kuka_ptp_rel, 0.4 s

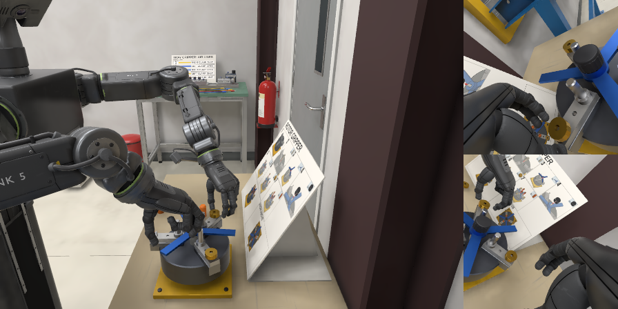R joints 115 87 -112 127 82 -56 18, 441 -303 211, 0 0 -100, 91 42 0, 51, tips 13 7 104, 20 71 105, 5 71 105, -8 34 55, -18 33 50. L joints 93 17 -107 94 69 -42 38, 517 -78 119, 0 0 -100, -63 78 0, 33, tips 20 -14 105, 20 -60 105, 6 -60 105, -8 -34 55, -18 -33 50. Torso joints 727. Base. Camera 536 -758 542, 1 93 -38, 100 -2 -1

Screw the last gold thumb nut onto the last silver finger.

R: PTP_REL {A1 0.28, A2 1.66, A3 0.20, A4 0.93, A5 0.17, A6 -0.28, A7 -0.77}
R: GRIP(51.1)
L: PTP_REL {A1 -0.53, A2 -6.16, A3 1.47, A4 2.58, A5 -6.56, A6 -4.93, A7 10.36}
L: GRIP(28.5)
L: SET_thumb({thumb_x -0.8, thumb_y 0.0, thumb_z 0.3})
L: SET_index({index_x 0.5, index_y 1.6, index_z -0.5})
SET_base({forward 1.0, left 0.5, turn_left 0.11})
